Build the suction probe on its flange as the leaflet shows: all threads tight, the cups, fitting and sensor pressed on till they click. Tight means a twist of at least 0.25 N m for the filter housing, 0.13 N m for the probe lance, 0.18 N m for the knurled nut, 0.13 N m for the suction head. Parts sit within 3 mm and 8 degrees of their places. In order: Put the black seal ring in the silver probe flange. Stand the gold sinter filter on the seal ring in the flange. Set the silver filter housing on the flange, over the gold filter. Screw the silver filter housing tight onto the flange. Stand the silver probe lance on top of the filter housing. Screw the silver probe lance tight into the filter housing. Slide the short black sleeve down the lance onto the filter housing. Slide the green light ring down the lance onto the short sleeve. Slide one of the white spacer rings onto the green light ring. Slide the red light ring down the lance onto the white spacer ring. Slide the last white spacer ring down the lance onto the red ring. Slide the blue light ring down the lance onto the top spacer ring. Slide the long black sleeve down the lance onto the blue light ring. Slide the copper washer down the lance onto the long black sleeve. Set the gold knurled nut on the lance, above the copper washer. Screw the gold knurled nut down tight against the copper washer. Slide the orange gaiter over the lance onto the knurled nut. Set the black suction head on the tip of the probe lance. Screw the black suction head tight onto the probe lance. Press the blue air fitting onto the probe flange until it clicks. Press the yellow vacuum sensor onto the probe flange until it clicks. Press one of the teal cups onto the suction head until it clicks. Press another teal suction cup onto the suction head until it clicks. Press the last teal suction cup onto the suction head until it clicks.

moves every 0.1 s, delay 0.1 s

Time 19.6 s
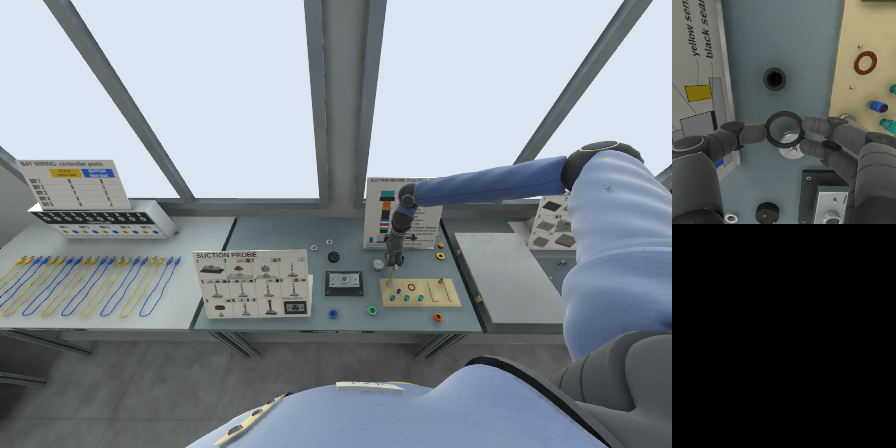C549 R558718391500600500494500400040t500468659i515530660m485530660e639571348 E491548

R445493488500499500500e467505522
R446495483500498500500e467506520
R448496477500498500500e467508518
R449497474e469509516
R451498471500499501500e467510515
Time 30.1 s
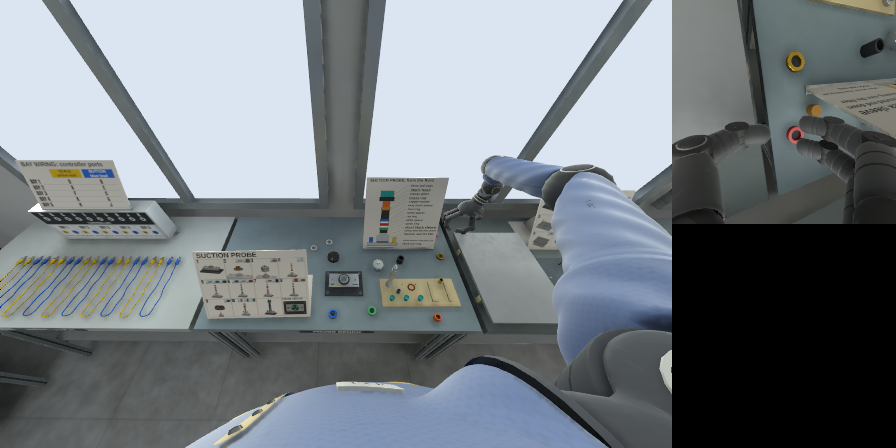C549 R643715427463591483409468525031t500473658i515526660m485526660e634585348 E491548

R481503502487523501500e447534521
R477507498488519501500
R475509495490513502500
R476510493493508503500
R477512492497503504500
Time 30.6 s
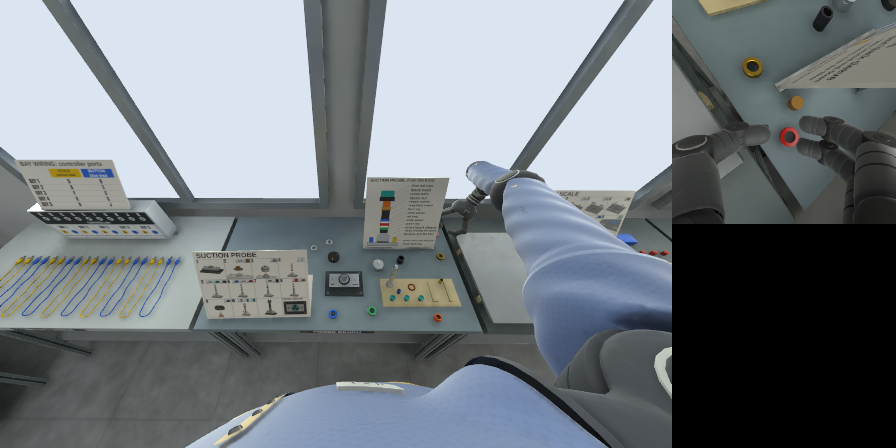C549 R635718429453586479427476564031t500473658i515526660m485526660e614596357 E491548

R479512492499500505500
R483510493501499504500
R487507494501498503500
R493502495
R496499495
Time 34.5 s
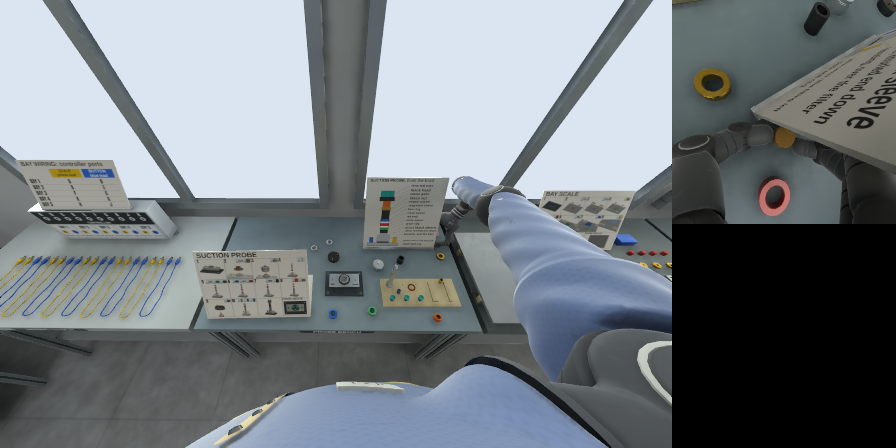C549 R619733424446581477429471564018t500476658i515511660m485521660e609607356 E491548

Rt500505499i500499499m500497499
Rt500507498i500498498m500495498
Rt500504499i500498499m500497499
Rm500497499
Rm500496499
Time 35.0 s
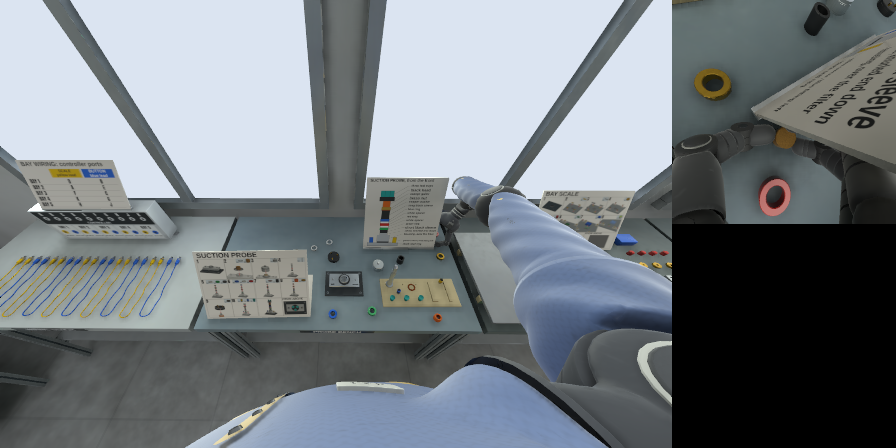C549 R619733424446581477429471564014t500478659i515509659m485520660e609607356 E491548

Rt500504498i500498500
Rm500495499
Rt500505498
Rm500495498
hold
Rt500506497m500494498
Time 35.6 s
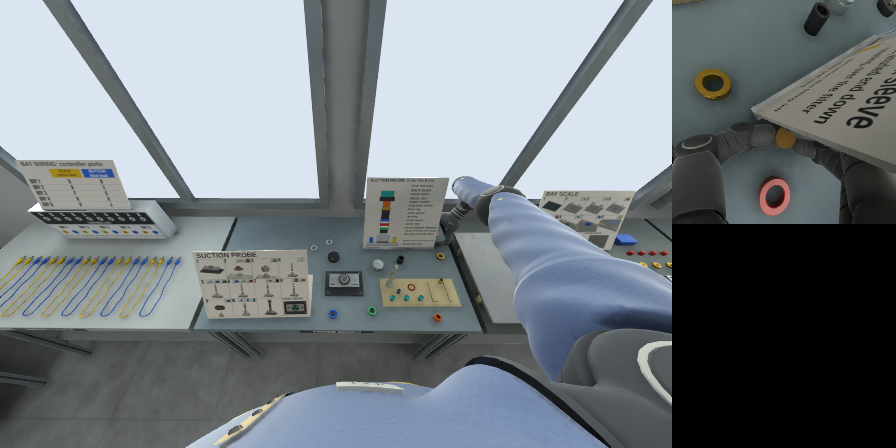C549 R619733424446581477429471564013t500479659i515508659m485520660e609607356 E491548

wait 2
R499497497
R502496497
R506494498
R509492498
R510490498
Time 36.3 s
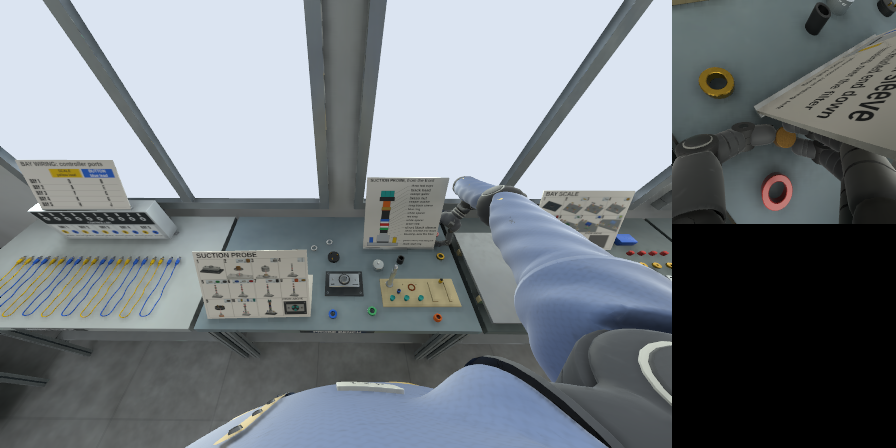C549 R621732424446581477429471564012t500479659i515507659m485520660e610606356 E491548

R509490498t500503498m500496498
R507491498i500501500
R503493498
R501495497
hold
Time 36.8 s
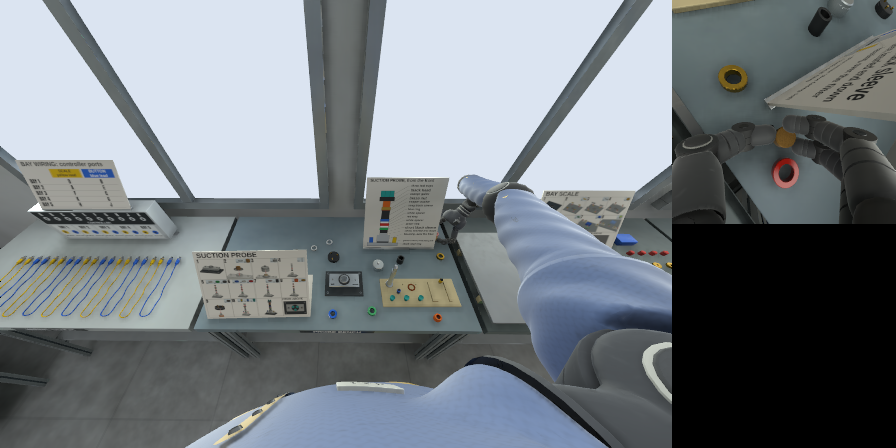C549 R625729425446581477429471564012t500479659i515508659m485520660e612603355 E491548

hold
hold
R502494498498505498500
R506490499495510497500
R509486499492513496500e500500500
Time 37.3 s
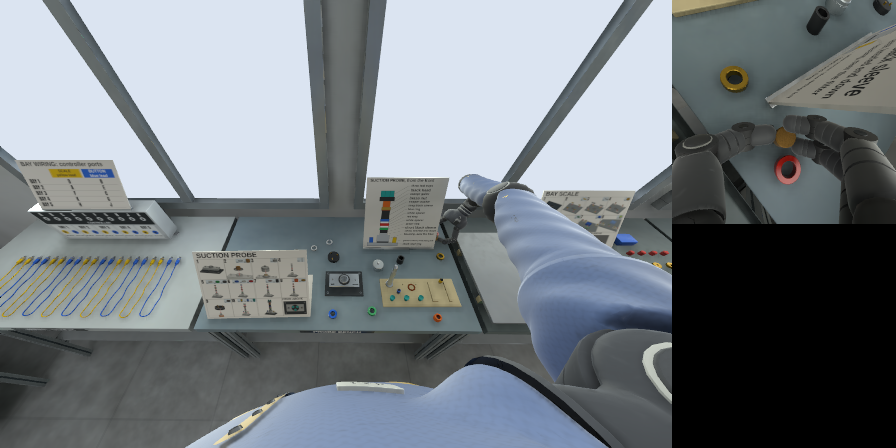C549 R627728425447582478432474568012t500479659i515508659m485520660e612603355 E491548

R510485497491514496500e506495499
R513482494491515496500i500499500e509494498
R515481491491515497500t500504498e509496496
R514481487492514498500m500495498e515491495
R512481482493511499500t500505497i500499499e525484491
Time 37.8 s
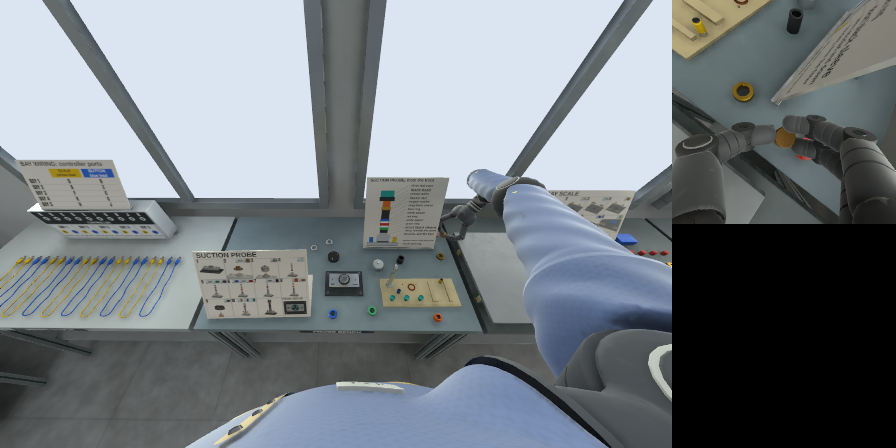C549 R634721424446581478451490586012t500479659i515507659m485520660e616599355 E491548

R509481478496507500500i500498499m500494497e536478486
R504482475498504501500e543477479
R498483472500500501500t500506497m500493497e548476472
R491484471502497502500i500499500m500493498e546478469
R483486471503495502500e538483471
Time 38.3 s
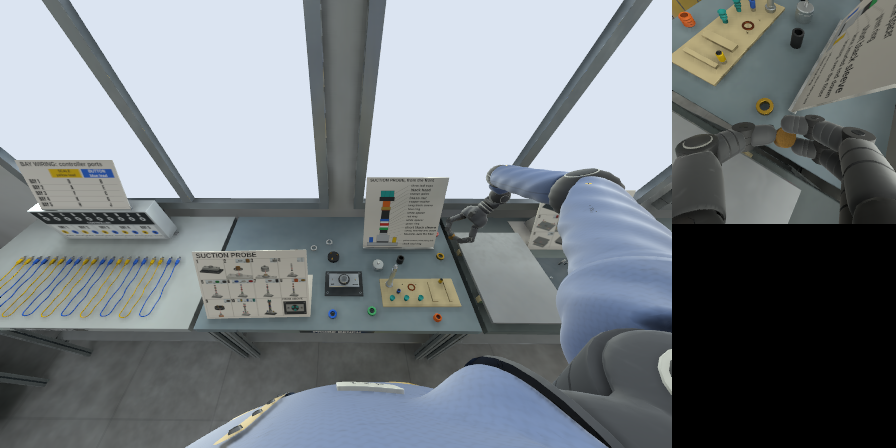C549 R637712414444580479458494590011t500480659i515505658m485520660e639585344 E491548

R478488472503494502500
R472490474504493502500
R468492476504492502500
R464494477504492502500
R460495478504492502500
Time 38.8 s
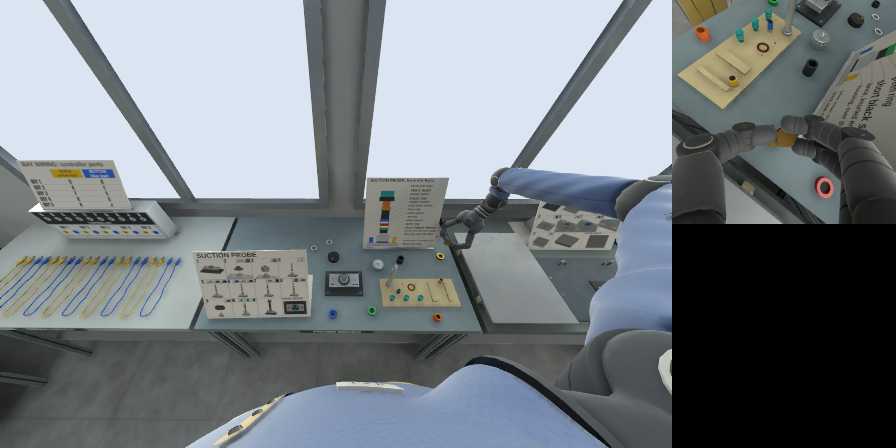C549 R624708402445580478447487584010t500480659i515505658m485520661e659577327 E491548

R456495480504493502500
R451496482504493502500t500505498
R448498484504494502500m500493497
R446499485504495502500t500505497
R446500486503495502500
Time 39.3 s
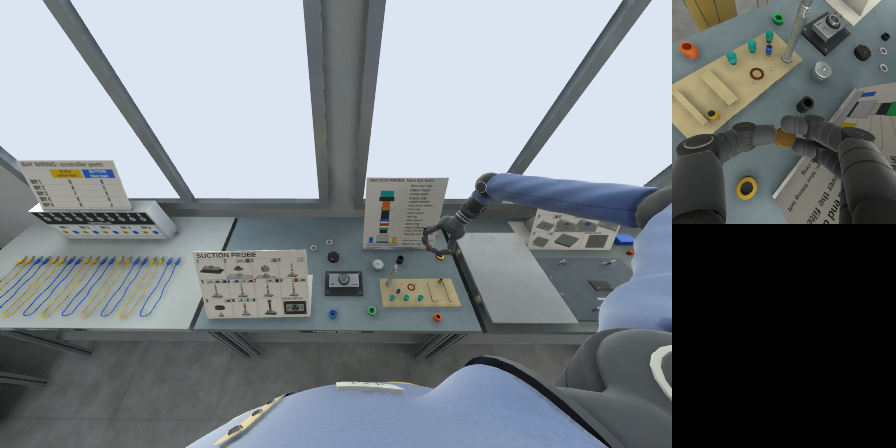C549 R600707393446581477438480576010t500480659i515505658m485520661e664577320 E491548

R447501488503496502500
R445502489502496502500e490509511
R445502491502496501500t500504498i500501500m500494497e487509514
R446503491502496501500m500493497e486510514
R445503491502497501500t500505497i500499500e485512514
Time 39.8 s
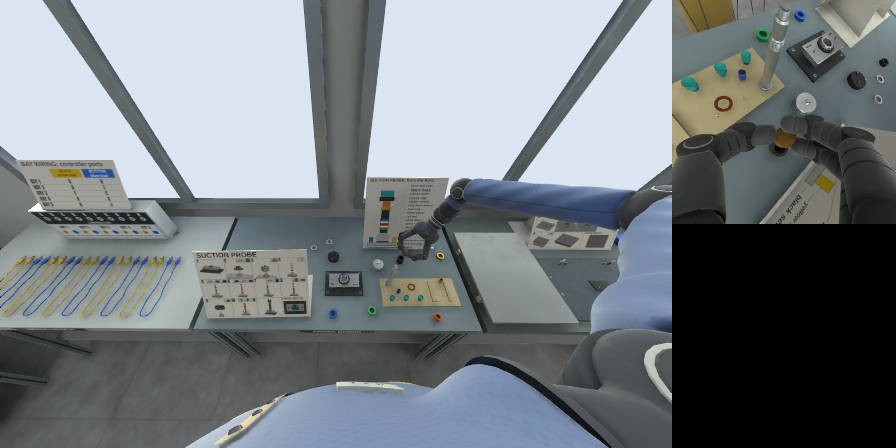C549 R572709388446581476432476569010t500480659i515505658m485520661e661581323 E491548

R447503490502497500500i500499500e484513515
R446503490502497500500e482513516
R446504488502497500500e480514517
R446504487501497500500t500504497i500501500m500494497e478514518
R447503485m500493497e478513518
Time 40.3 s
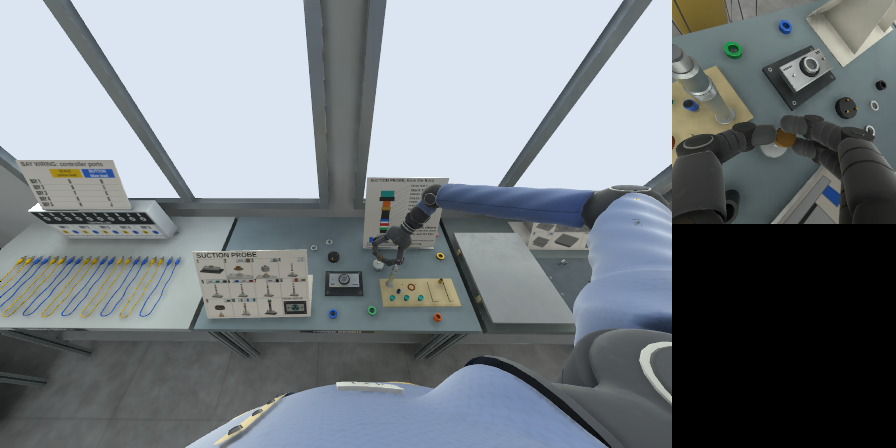C549 R544712383448581475428474565010t500480659i515505658m485520661e653587332 E491548

R450503484500499500500t500503499i500502501m500494498
R453501482500499500500t500504498
R457500482499500500500m500495498
R464499483499501500500t500503498
R469499485499502500500
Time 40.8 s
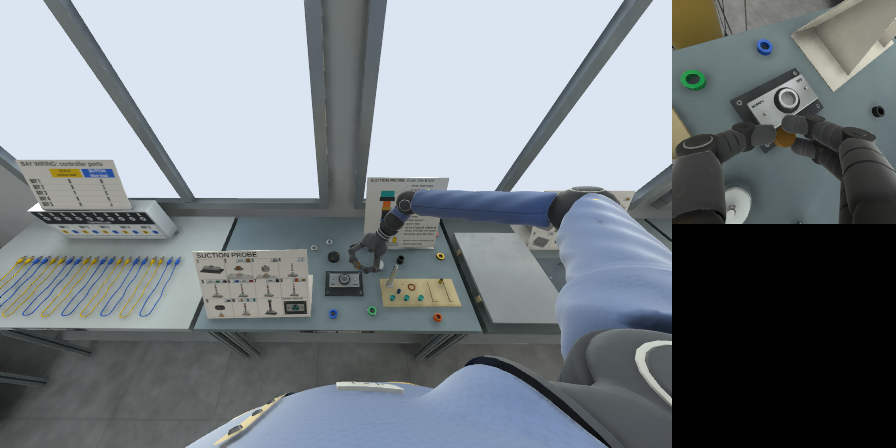C549 R519714375449581473427475564011t500480659i515506659m485520661e642594339 E491548

R476498487499502500500
R482498489499502500500e494504503
R490498493
hold
hold
